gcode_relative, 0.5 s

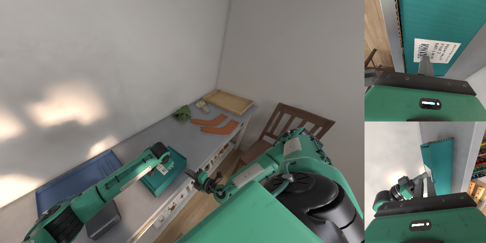R 429 -266 125, 93 29 -22, -21 -6 -98, 10. L 539 -194 103, 24 -20 -95, 94 29 18, 0. Base. Camera 128 -48 764, 67 -41 -62, -53 -85 0

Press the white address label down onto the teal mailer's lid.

T1 G91 G1 X-0.4 Y0.0 Z0.2
T2 G91 G1 X-7.0 Y-2.6 Z-9.5 A0.0 B0.0 C0.0 S0.4
